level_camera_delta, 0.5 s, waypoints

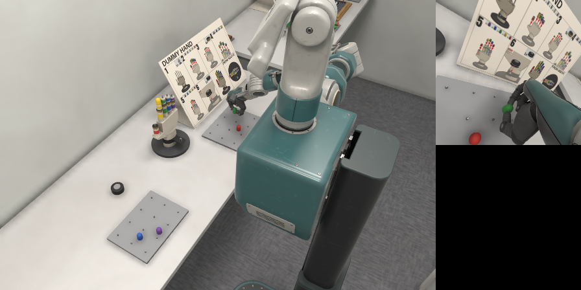R 72 1002 1169, -1 100 0, -58 -1 82, 4, tips 18 32 106, 18 59 108, 7 44 65, -10 40 58, -21 40 53. Base. Camera 1809, 0 71 70, 100 0 0

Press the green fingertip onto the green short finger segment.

R460430470500490500496t499503498i501494497m500501498r499502498l500502498 B500500500
